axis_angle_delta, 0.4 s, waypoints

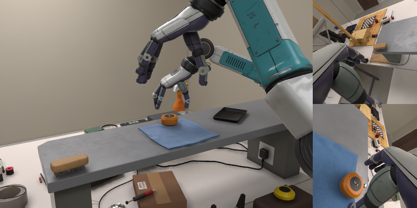R 739 -309 76, 4 -9 -100, 92 39 0, 88, tips 15 -4 122, 22 98 121, 4 99 123, -13 100 120, -28 97 101. L 628 129 275, 0 0 -100, -100 0 0, 93, tips 15 10 122, 21 -103 119, 4 -105 123, -13 -106 119, -28 -102 98. Camera 486 720 409, 27 -91 -30, -96 -28 -1

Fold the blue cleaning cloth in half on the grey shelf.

right position: 0.7 0.0 -4.9; thumb: 0.0 0.0 0.0; index: 0.0 0.0 0.0; middle: 0.0 0.0 0.0; ring: 0.0 0.0 0.0; little: 0.0 0.0 0.0
left position: 0.0 0.0 0.0
